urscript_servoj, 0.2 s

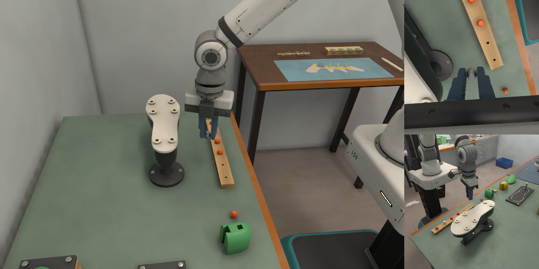R joints 7 30 104 0 46 -80, 581 -69 920, 0 0 -100, -95 30 0, 17. Torso joints 480. Camera 666 557 1404, -9 -79 -61, -100 9 2
servoj([0.1302, 0.5316, 1.8149, -0.0064, 0.7994, -1.3908])
rq_move(216)
set_torso([0.480])

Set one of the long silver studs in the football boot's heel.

servoj([0.1129, 0.5383, 1.6923, -0.0077, 0.9132, -1.8531])
rq_move(255)
